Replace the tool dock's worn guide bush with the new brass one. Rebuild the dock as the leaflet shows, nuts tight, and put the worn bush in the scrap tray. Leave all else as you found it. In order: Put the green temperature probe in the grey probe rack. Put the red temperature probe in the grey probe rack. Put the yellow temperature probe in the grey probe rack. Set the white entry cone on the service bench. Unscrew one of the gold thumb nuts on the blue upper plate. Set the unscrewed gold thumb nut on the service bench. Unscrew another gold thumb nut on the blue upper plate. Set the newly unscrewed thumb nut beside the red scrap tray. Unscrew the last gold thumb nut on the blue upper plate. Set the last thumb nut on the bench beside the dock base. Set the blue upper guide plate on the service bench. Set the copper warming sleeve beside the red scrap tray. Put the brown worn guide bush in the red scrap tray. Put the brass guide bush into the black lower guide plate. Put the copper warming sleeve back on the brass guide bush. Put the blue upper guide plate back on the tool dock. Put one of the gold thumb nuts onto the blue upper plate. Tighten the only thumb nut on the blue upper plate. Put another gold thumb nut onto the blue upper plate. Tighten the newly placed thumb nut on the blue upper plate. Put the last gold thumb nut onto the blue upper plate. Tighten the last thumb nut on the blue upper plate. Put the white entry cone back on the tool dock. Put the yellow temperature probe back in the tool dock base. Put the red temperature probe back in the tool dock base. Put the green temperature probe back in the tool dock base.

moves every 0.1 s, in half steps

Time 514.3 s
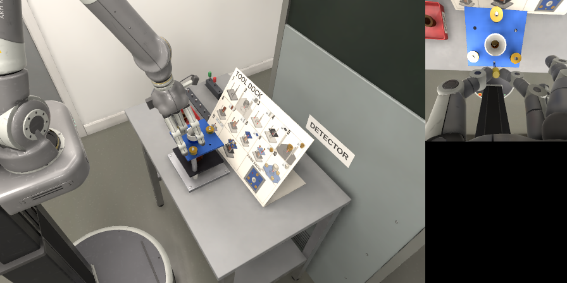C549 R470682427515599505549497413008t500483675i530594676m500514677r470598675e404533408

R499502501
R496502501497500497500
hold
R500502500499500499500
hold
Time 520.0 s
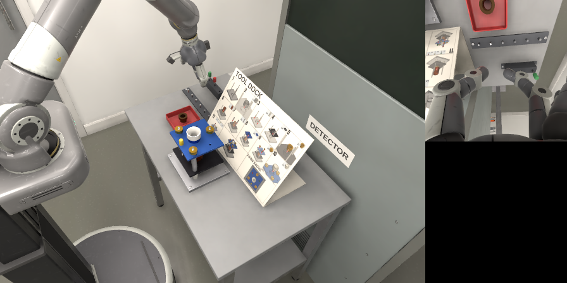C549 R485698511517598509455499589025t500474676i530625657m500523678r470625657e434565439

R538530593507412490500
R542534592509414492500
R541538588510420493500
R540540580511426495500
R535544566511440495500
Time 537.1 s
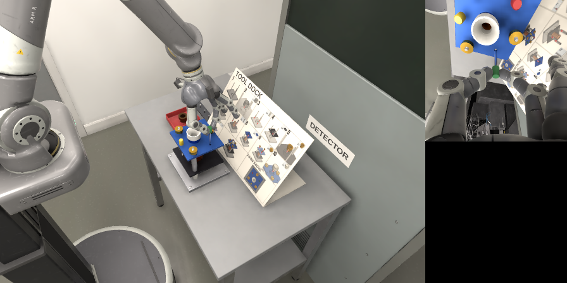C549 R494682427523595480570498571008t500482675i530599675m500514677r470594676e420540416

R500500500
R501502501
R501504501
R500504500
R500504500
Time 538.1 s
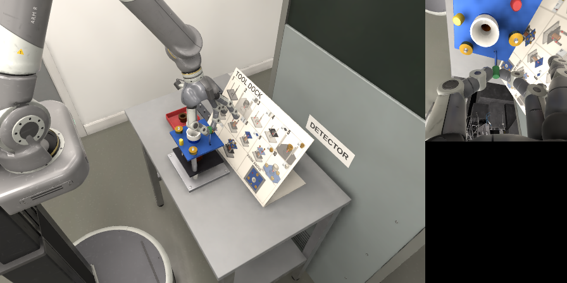C549 R494684428524595480571497571008t500483675i530599675m500514677r470594676e420541417

hold
hold
R500502497
R500498497
R499494499
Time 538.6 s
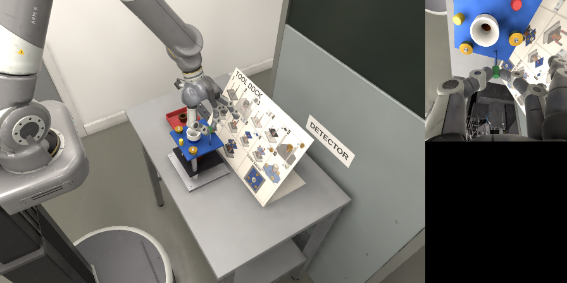C549 R494684427523595480571498571008t500483675i530599675m500514677r470594676e420541416

R500492500
R500494500
hold
hold
R500500500500500497500
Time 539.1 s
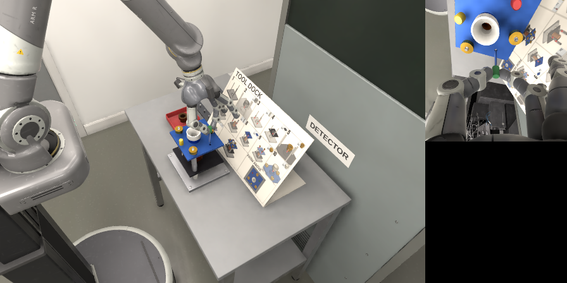C549 R494682427523595480571498571008t500483675i530599675m500514677r470594676e420541416

R500500497
R500502497501500499500
R500504497
R500506500
R500506500
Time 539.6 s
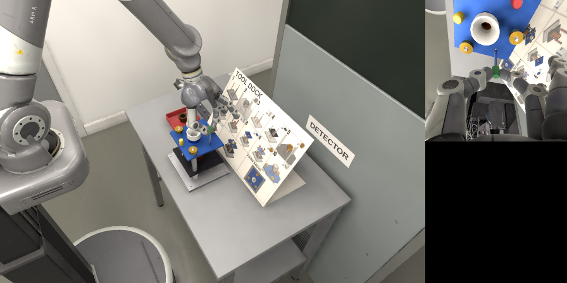C549 R494683427524595480571497571008t500483675i530599675m500514677r470594676e420541416

R500506500
R500506500
hold
hold
hold
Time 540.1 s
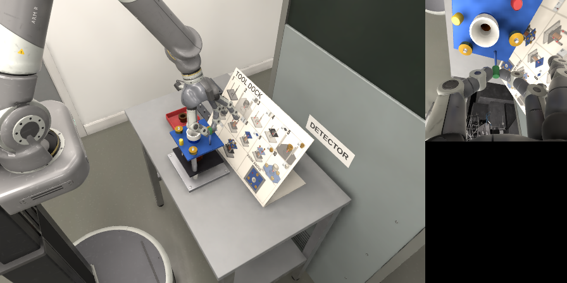C549 R494684427524595480571497571008t500483675i530599675m500514677r470594676e420541417

R499510499
R499522499
R500536500
R500542500
R500542500
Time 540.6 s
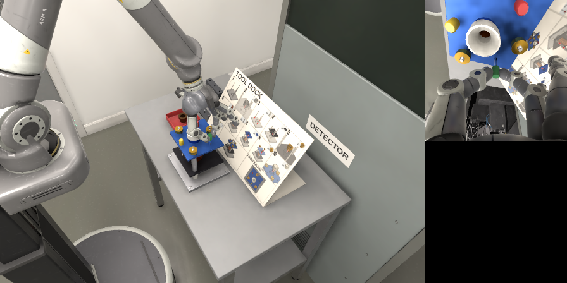C549 R494693427524595480571497571008t500483675i530599675m500514677r470594676e424545421

R500538500
R500528500
R500518500
hold
hold
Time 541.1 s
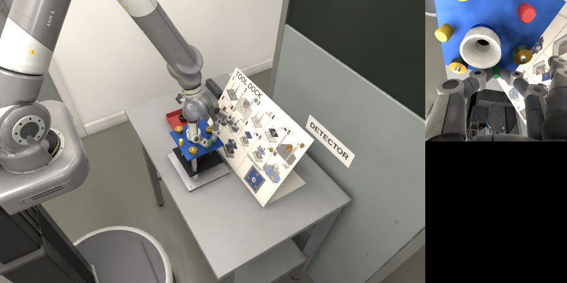C549 R494698427524595480571497571008t500483675i530599675m500514677r470594676e427549425

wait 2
Rt500508497m500487495
Rt500499500m500499500
R500498500t500498500m500501500
R500496500t500497500m500502500
R500492500t500497500m500503500
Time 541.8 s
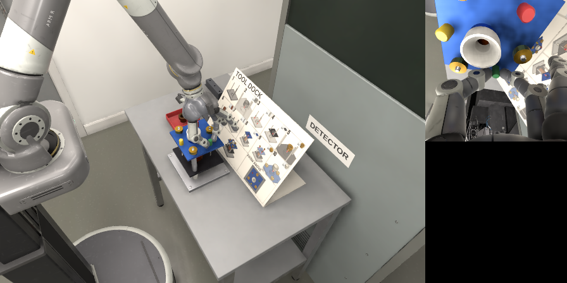C549 R494698427524595480571497571012t500480675i530599675m500516678r470594676e426549425

R499486499t500492500i500507496m500509499r500509496
R499476499t500483501i500514491m500517500r500519490
R500466500t500476501i500519488m500524500r500518490
R497452497t500479500i500518487m500522500r500516490
R492436494i500513490m500514500r500513491
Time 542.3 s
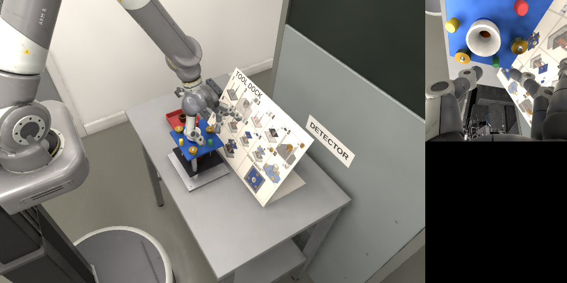C549 R493690427524595480571496571055t500460676i530616664m500539678r470612666e422544420

R478420488r500511492
R465412481i500504496r500507494
R456420473t500498500r500503497
R453438473
R464460479r500503497
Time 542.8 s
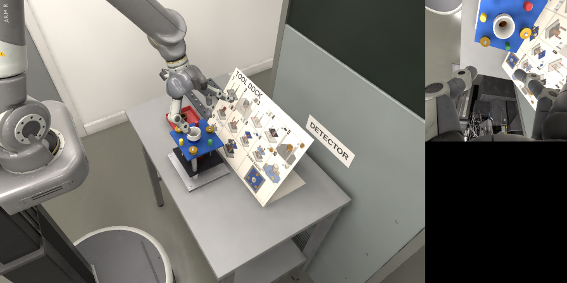C549 R484669421525595481570496571068t500453676i530624657m500545678r470621661e407531402

R476478487r500503497
R489492494
hold
Rr500503497
hold
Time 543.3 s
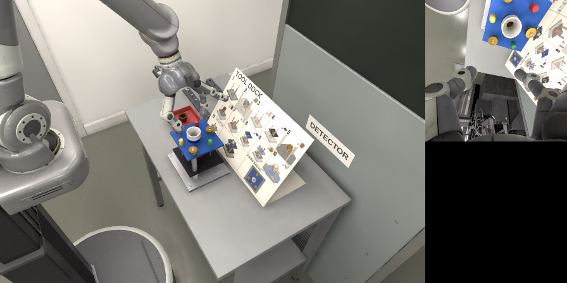C549 R480666420524595480571496571069t500453676i530624657m500545678r470619662e404530398

Rr500503497
Rr500506494
hold
hold
hold
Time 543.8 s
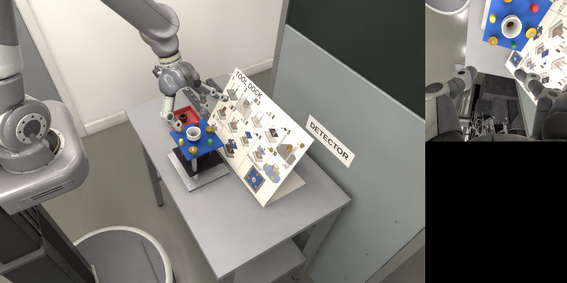C549 R481666420524595480571497571069t500453676i530624657m500545678r470619662e404530398

hold
hold
hold
hold
hold
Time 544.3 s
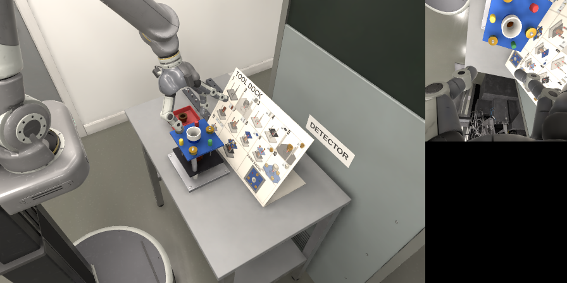C549 R481666420524595480571497571069t500453676i530624657m500545678r470619662e404530398

done
